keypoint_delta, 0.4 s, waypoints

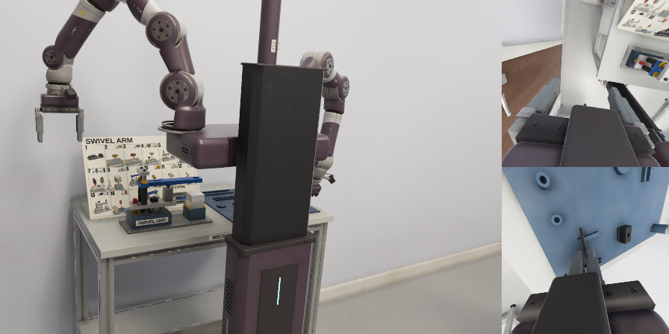R 233 520 1674, -26 87 43, -44 -50 75, 11. L -532 238 1229, 0 100 -1, 86 1 51, 94. Base. Camera 551, 2 23 97, 100 -7 0

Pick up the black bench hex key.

R494513508498498504502503497 L500500500501500500501500500 B500500500
